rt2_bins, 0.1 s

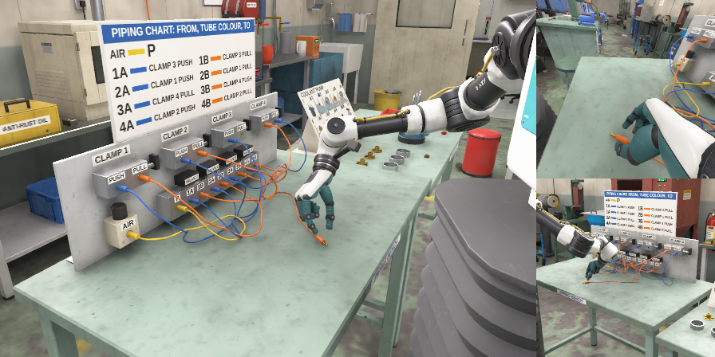R 322 -349 42, -28 39 -88, 81 59 0, 14, tips 15 26 124, 15 68 125, 6 43 74, -10 40 66, -21 39 59. Base. Camera 353 537 528, 10 -92 -38, -99 -11 1

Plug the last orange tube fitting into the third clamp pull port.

0 128 128 128 128 128 128 218 128 128 128 128 128 128 128 128 128 128 128 128 128 128 128 128 128 128
